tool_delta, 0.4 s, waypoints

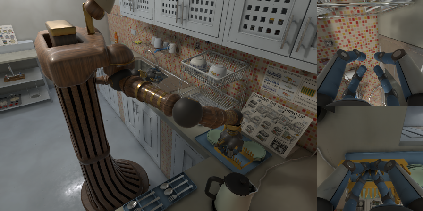R 414 866 807, 10 99 5, 24 -7 97, 5, tips 0 -12 178, 11 -1 177, -2 13 177, -14 2 178. L 21 754 1688, 80 30 52, 14 74 -65, 36, tips 0 28 179, 27 0 178, 0 -27 178, -28 0 179. Base. Camera 980, 0 54 84, 100 0 0

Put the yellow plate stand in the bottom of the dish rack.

R552563496494495500495t498509495i492506496m506490494r514490491 L500500500500500500499t500499499i500500500m500500500r500500500 B500500500
